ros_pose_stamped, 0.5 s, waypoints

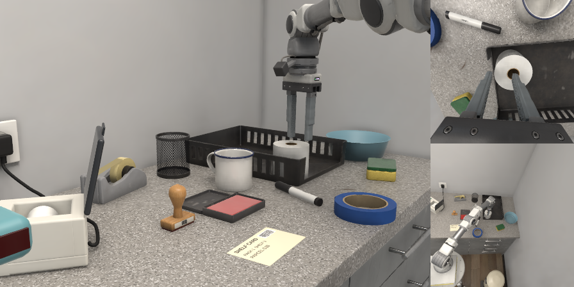R 588 -408 111, 0 0 -100, 99 -17 1, 38. Camera 58 560 333, 61 -76 -22, -78 -63 0
pose: {position: {x: 0.5878, y: -0.4080, z: 0.1107}, orientation: {x: 0.765, y: 0.644, z: 0.001, w: 0.003}}
gripper: {position: 0.0384}

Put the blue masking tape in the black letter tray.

pose: {position: {x: 0.4528, y: -0.3563, z: 0.1138}, orientation: {x: 0.612, y: 0.774, z: -0.097, w: 0.130}}
gripper: {position: 0.0379}
